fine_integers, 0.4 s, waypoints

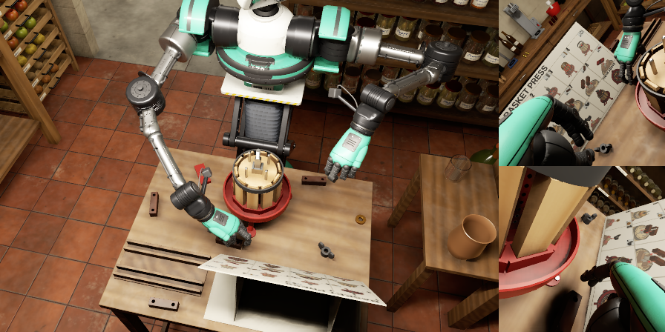R 555 5 55, 0 0 -100, 8 100 0, 96, tips 15 -11 123, 24 104 125, 7 105 125, -10 40 66, -21 39 59. L 423 270 275, 1 0 -100, -91 42 -1, 9, tips 15 -35 124, 24 -58 126, 7 -58 125, -10 -40 66, -21 -39 60. Base. Camera 1075 179 1146, -58 -12 -81, -21 98 0
55543,485,5509,-1309,-31362,76,9600,1524,-1054,12348,2357,10365,12495,662,10456,12533,-978,3992,6586,-2094,3938,5927,42345,27043,27461,-16875,26450,-63,854,1501,-3476,12448,2410,-5832,12551,670,-5827,12482,-996,-4011,6596,-2148,-3866,5960,0,0,0

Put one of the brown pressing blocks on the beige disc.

55583,615,2935,-1310,-31380,-5,6109,1527,434,12418,2352,9072,12513,659,8969,12532,-985,4005,6560,-2146,3860,5895,42362,27047,27441,-16875,26455,-58,847,1569,-3422,12449,2407,-5827,12552,669,-5834,12480,-1017,-4007,6532,-2101,-3876,5954,21,-5,-1
